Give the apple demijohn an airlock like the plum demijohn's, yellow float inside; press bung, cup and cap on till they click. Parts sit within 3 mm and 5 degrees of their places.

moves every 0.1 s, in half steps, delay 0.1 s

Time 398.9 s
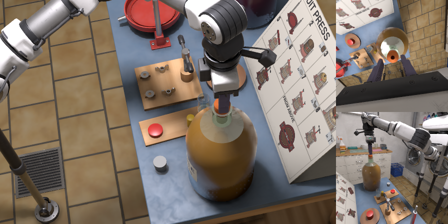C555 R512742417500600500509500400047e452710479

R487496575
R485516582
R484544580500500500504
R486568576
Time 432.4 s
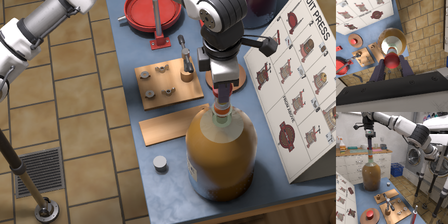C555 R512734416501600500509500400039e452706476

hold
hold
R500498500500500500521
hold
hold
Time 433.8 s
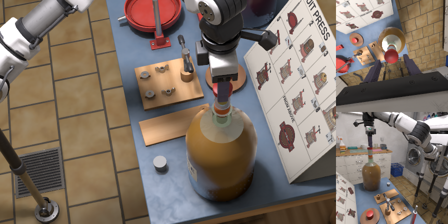C555 R511729416500600500509500400060e451702475

R431466493
R423478491
R424488493
R440496496
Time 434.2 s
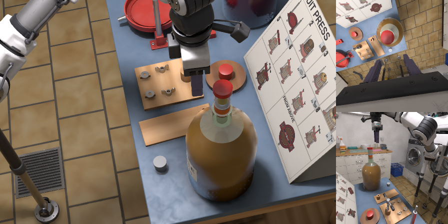C555 R499722415501600500509500400060e446698479

R460498499
R480500500
hold
hold
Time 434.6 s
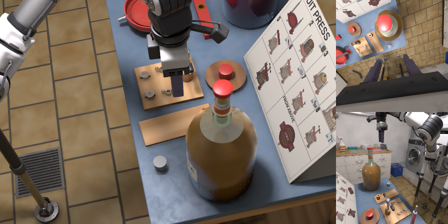C555 R490721414501600500509500400060e443697483

hold
hold
hold
hold
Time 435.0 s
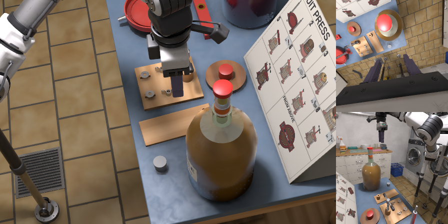C555 R490721414500600500509500400060e443697483

hold
hold
hold
hold
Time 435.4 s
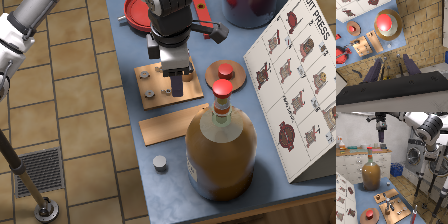C555 R490721414500600500509500400060e443697483

done
